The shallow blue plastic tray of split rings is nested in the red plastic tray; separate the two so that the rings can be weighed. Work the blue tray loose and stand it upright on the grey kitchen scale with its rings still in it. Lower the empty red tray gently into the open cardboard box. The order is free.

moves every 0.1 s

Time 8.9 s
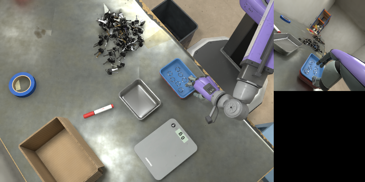C572 R558776344479594527443466575037t515522622i523573623m506573623r491531578l482532570e597730334

hold
hold
R500499501
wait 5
R501502503499501498500t500503500i500497500m500497500
R502506505497501497500t501507499i500493499m500497499r500500499
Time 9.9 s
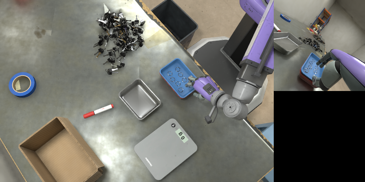C572 R558777345481595526443467576034t515523622i523572623m506572623r491531578l482532570e597730334

R503512506495500496500t500501500i500496500m500499500r499500500
R503516507494500495500t500503500i500495500m500497500r499500500
R503518506495500496500t499503501m500496501r499500500
R502517504496500497500r501500500
R501512502t500502500i500498500m500498500
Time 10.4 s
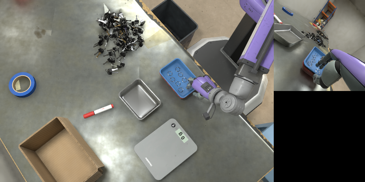C572 R560786346487597519442477578023t515528622i523565623m506567623r491531578l482532570e596733338

R500507502t501513495i499492498m500493497r501499497l501500499
R500503501t500501500i501500500m500498500r500500499l500500501
R499501501i501501500l500500501
Rt500495502i501502500
Rt500501501i500498500m500497500
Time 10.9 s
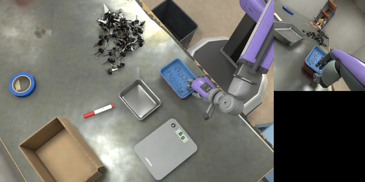C572 R559787347487597518442477578019t515530622i524563623m506565623r492532578l482532570e596734339

R500499501t501504499m500497499l501500500
Rt502516495i499492499m500492497r500499497l501500498
Rt500502500i500499500m500498500r499500500l500501500
Rt500505498i499497499m500497499r500500499
Rt499494503i500503501m500502502r500500501
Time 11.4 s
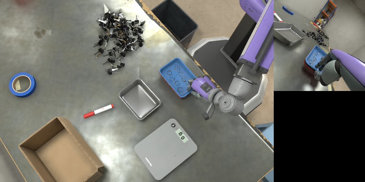C572 R560787347487597518442477578006t516539620i523559622m506559622r491531577l481533570e596734339

Rl501500501
Rt499496502
hold
hold
R499500502
R497500504
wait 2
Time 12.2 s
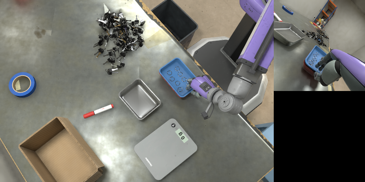C572 R559787348487597518442477578012t515535622i523561623m506561623r492531578l482532570e595734339

R503499497
R506500493
R505500494
R501500499
R497499505
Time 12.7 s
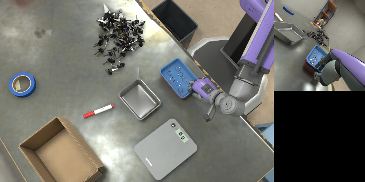C572 R560787345487597518442477578012t515535622i523561623m506561623r492531578l482532570e597735337

R494499509
R494499508
R497500503
R503500496
R507499492
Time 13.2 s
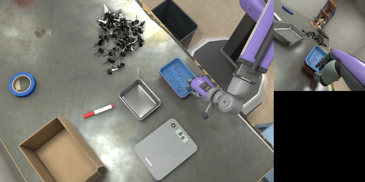C572 R559788347487597518442478578012t515534622i523561623m506561623r492531578l482532570e596735339

R505499494
hold
R496500505
R493500510
R494499509
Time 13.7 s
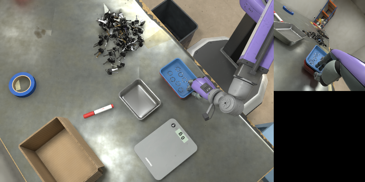C572 R559788347487597518442477578012t515534622i523561623m506561623r492531578l482532570e595735339

R498499504
R503499496
R507500492
R506500493
R502499498
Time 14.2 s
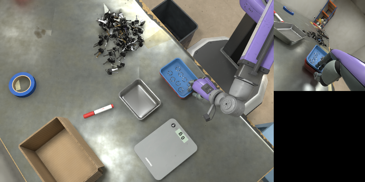C572 R561787345487597518442477578012t515534622i523561623m506561623r492531578l482532570e597735337

R496499505
R493500510
R494500509
hold
R503499496
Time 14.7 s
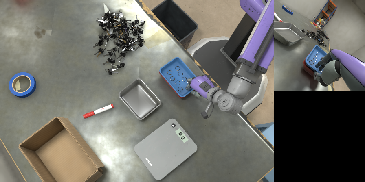C572 R559787348487597518442478578012t515534622i523561623m506561623r492531578l482532570e595735340

R507499491
R506499493
hold
R496500506
R492500511
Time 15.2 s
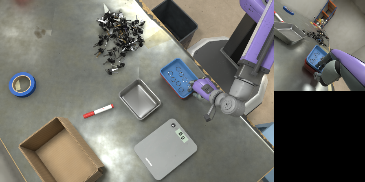C572 R560787346487597518442477578012t515534622i523561623m506561623r492531578l482532570e596735338

R493500510
R497499504
R503499495500500501500
R508499490
R507500492
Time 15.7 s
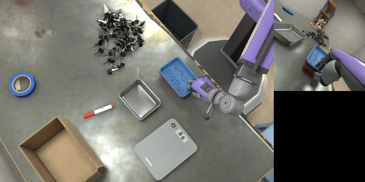C572 R560787346486597518442477578012t515534622i523561623m506561623r492531578l482532570e596735338

R502500498
R496500506
R492499511
R493499510
R497499504
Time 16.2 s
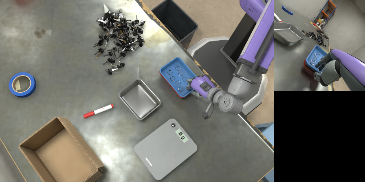C572 R559787348486597518442477578012t515534622i523561623m506561623r492531578l482532570e595735340

R503499496
R507499491
R506500492
R503500497
hold
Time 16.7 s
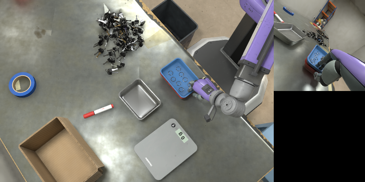C572 R561787345486597519442477578012t515534622i523561623m506561623r492531578l482532570e597735337

hold
hold
R496500506499500499500
R492500511
R493499510
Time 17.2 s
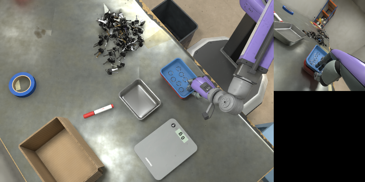C572 R559788347487598518442478578012t515534622i523561623m506561623r492531578l482532570e596734339

hold
R503499496
R507500491
R506500492
hold
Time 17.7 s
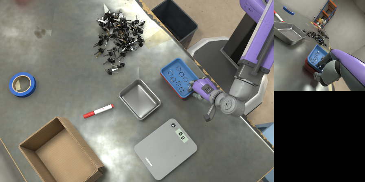C572 R561787345487598518442478578012t515534622i523561623m506561623r492531578l482532570e597734337

R496499506
R492499511
R493499510
R498500504
R504500496
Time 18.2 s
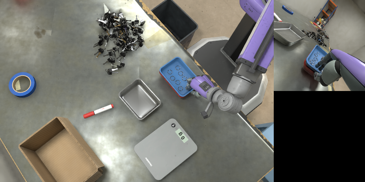C572 R559787348487598518442478578012t515534622i523561623m506561623r492531578l482532570e595734340

R508500490
R506499492
hold
R498499503
R496499506t500503500i500498500m500497500
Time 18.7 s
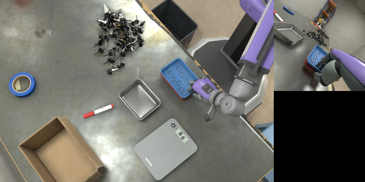C572 R560787345487598518442478578012t515534622i523561623m506561623r492531578l482532570e596734337

R497499506t500506500i500495499m500494500
Rt500506500
Rt500506500i500496499m500494500
R499500501t500499500i500496499m500495500
Ri500496499m500499499
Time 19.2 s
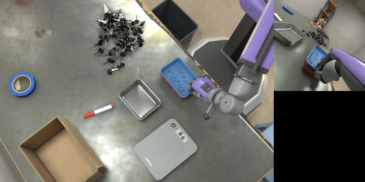C572 R560787346487598518442478578002t515538623i524555621m506554624r492531578l482532570e596734339

hold
Rt501506498i500501500m500496498
Rt501511496i499499500m500493498r500499497l501500498
Rt502515495i499497499m499492497r500499496l501499496
Ri499495499m499492497r500499496l502499496
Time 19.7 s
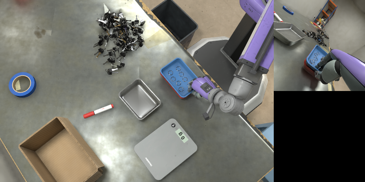C572 R560787346487598518442478578000t515540622i523554621m506554624r492531576l482532568e596734339

Rt501512495m499492496r500499496l502499496
Rr500499496l502500496
Rm499491496r500499496l501499496
Ri499497499r500499496l501499496
Rt501512496r500499496l500499496
hold
Rr500499496l500500498
R500499501t502513495i500496499r500499496l501501498
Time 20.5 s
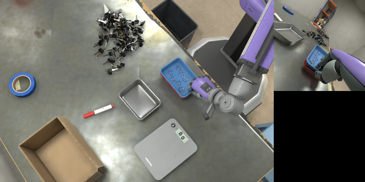C572 R560787346487598518442478578000t515540622i523554621m506553624r492528568l483530559e596734339

R500498501500501501500t502514494m500490495r500500496
R500496501501501502500l500501499
R500494500502500502500i499496499r500500497
R500494500503500502500
R500495501
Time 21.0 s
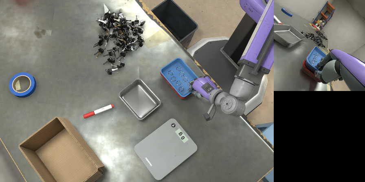C572 R560785346484597521443474578000t515540622i524554621m508553624r492528565l483531557e597734338

R500496501501500501500
hold
hold
hold
R500497501501500501500
R500494501502500502500
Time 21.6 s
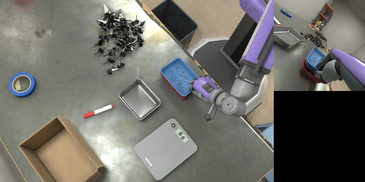C572 R560784346483596522443472577000t515540622i524554621m508553624r492528565l483531557e597734337

R500490500504500503500
R500486500505500503500t501513495m498489495r500501498
R500484500506500504500
R499484500506500504500
R499488500505500503500
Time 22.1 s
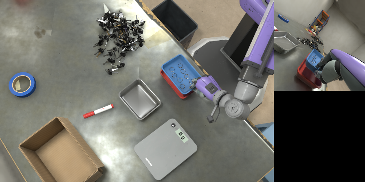C572 R560777346477592531445462574000t515540622i524554621m508553624r492529564l483531557e599732334

R500492501503500502500
hold
R500498501
hold
hold
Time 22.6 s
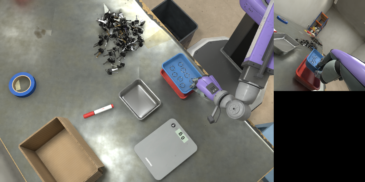C572 R560775346476592532445460574000t515540622i524554621m508553624r492529564l483531557e599731333

Rm498489494
R499499500500499501500
R497499499500498501500
R493499496500495500500
R489499493500492500500
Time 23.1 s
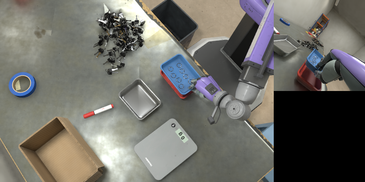C572 R558775345474591531442460571000t516540622i524554621m508552623r492529564l483531557e599731333

R485498489500489500500
R481497486500486501500
R479497484500483501500
R478497483500482501500
R478497482500482501500
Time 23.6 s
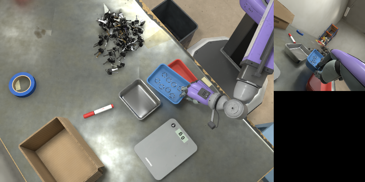C572 R547774336467591524426459553000t516540622i524554621m508552623r492529564l483531557e597731334

R480497481500481501500
R482498481500481501500
R484498480499481501500
R486498479499481501500t501513495i499497499m497489493
R487498478499481501500
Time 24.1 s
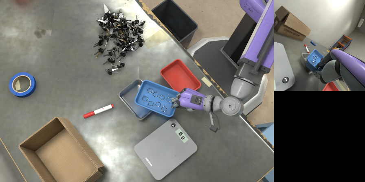C572 R539774325460591512413458526000t516540622i523555621m508552623r492529564l483531557e595730336

R489499479499482501500
R491500479499482500500
R494500479500481500500
R496500479500481501500
R497501479499481501500
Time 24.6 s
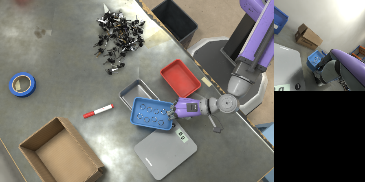C572 R535774313458591500409458497000t516540622i523555621m508552622r492529564l483531557e593731338

R498502479499481501500
R501503480499481500500
R503503481499481500500
R505504483499482500500
R507506484499482501500
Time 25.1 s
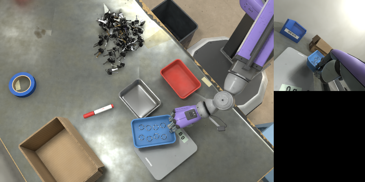C572 R536776302460591486415458468000t516540622i523555621m508552622r492529564l483531557e590732341

R509507485499482501500
R510508486499482500500
R510507488499483500500
R509506490499486500500
R507504493499489500500t499512495m497490495
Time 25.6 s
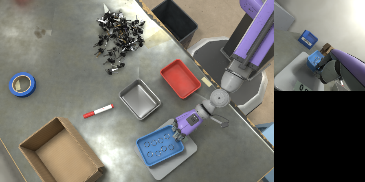C572 R541780295465590475427457447000t516540622i523555621m508552622r492529564l483531557e589736345

R504503495499493500500
R502501498499496500500
hold
hold
hold
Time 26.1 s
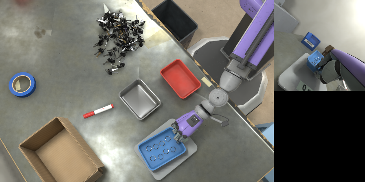C572 R542781294466590472430456443000t516540622i523555621m507552623r492529564l483531557e588737345

R500501501500497499500
R500504501500494499500
R501508502500491500500
R501510503500490500500
R501510502500492499500
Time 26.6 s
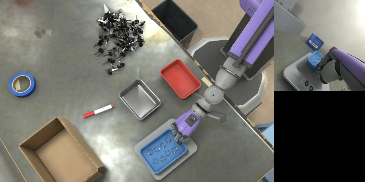C572 R542785294471590469438457435000t516540622i523555621m507552623r492529564l483531557e585739348

R500509502
R500506501500498500500
R500504501
hold
Rt499509497m499493497
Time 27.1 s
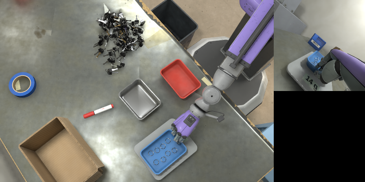C572 R542788294472591468439458433000t515540622i523555621m507552623r492529564l483531557e584742349

Rt500503499i500499500m499498499r500500499
Rt500499500i500501500m500501500r500500501l501500500
Rr499500500l499500500
Ri500501500m500501499r500500499l499500500
Rt500499499i500501500r500500499l500500501
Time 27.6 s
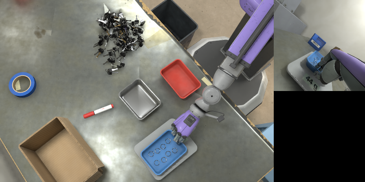C572 R542788294472591468439458433003t516538623i523557622m507554623r492529564l482531557e584742349

Rt500497500i500503501m500503500l501500500
Rt500493499i500506501m500508500r500500503l501500504
Rt500491500i500510501m500511500r499501506l500500504
Ri500509501m500511500l500500509
Ri500505500r499502509l500500505
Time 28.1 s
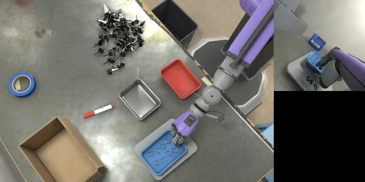C572 R542788294472591468439458433022t515529622i523567623m507566623r492529570l482531563e584742349

Rm499503500l500501508
Rr500501506
Rl500502506
Rr500501502l500501502
Rl500501502
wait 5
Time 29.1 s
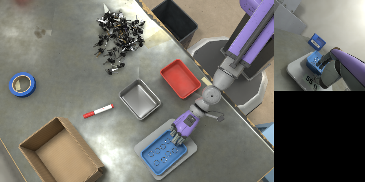C572 R542788294472591468439458433024t515528622i523567623m506567623r492532578l482533570e584742349

hold
R500496501
R499491501
R498482501
R496475500t500498500i500502500m500502500
R490474498500501500500t500495500i500505500m500506500
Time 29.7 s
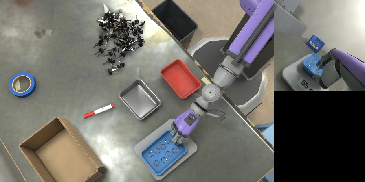C572 R542782294471590468439457433025t515528622i523567623m506567623r492532578l482533570e584737349

R484476496501501499500t500492500i500508500m500508500
R476477495
R466475492501501498500
R457474490502501498500
R452474488502502498500
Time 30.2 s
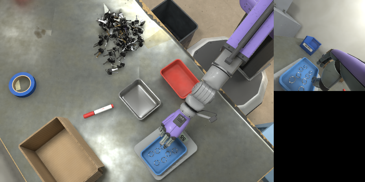C572 R528770290473592471437460433040t515520622i523575623m506575623r492532578l482533570e572727344

R452474488502502499500
R451474489502502499500
R452474489502502498500
R452474488502502498500
R451475489502502499500
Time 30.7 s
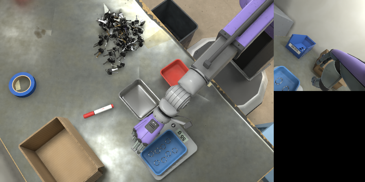C572 R503757284476594476433466434041t515520622i523575623m506575623r492532578l482533570e549715335

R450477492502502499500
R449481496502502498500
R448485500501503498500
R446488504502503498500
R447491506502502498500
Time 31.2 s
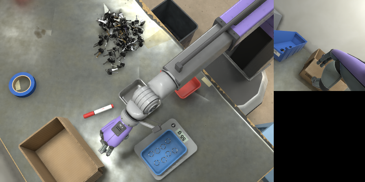C572 R476748282479596480429471435041t515520622i523575623m506575623r492532578l482533570e523706328

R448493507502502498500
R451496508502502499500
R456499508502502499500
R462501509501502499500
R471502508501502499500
